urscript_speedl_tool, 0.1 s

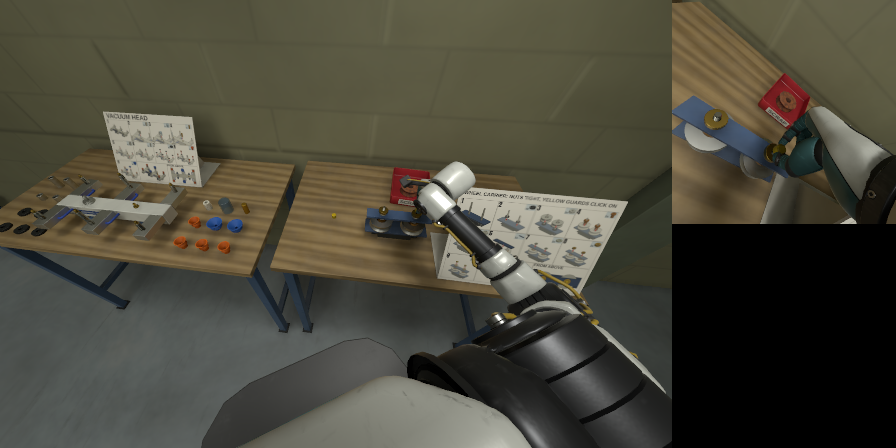R 270 541 524, 0 100 0, 13 0 99, 4, tips 16 33 124, 16 60 125, 7 45 63, -10 43 56, -22 42 51. Base. Head -22 50. Camera 692, 0 77 64, 100 0 0

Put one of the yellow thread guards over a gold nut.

speedl(in_tool([0.000, 0.000, 0.016, 0.00, 0.00, 0.00]), a=5)
rq_move(255)
set_thumb([0.000, 0.000, 0.000])
set_index([0.000, 0.000, 0.000])
set_middle([0.000, 0.000, 0.000])
set_ring([0.000, 0.000, 0.000])
set_little([0.000, 0.000, 0.000])
set_base([0.000, 0.000, 0.00])
set_head([0.00, 0.00])
